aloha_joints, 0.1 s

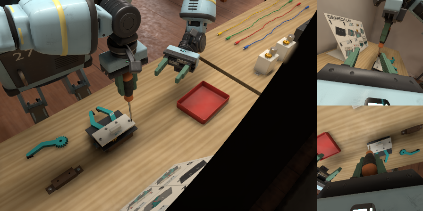R joints 139 -6 -100 88 -67 79 89, 397 116 224, 0 0 -100, 2 -100 0, 29. L joints -9 116 -14 124 -125 -57 12, 396 261 197, 42 -91 0, -91 -42 -1, 60. Torso joints 405. Base. Camera 838 -115 688, -53 42 -74, 60 80 2
[-0.161, 2.029, -0.249, 2.171, -2.183, -0.993, 0.213, 0.55, 2.430, -0.102, -1.743, 1.538, -1.168, 1.383, 1.553, 0.26, 0.405, 0.000, 0.000, 0.000]

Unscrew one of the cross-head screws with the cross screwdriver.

[-0.161, 2.029, -0.248, 2.172, -2.182, -0.992, 0.213, 0.55, 2.438, -0.116, -1.749, 1.568, -1.162, 1.367, 1.651, 0.00, 0.405, 0.000, 0.000, 0.000]
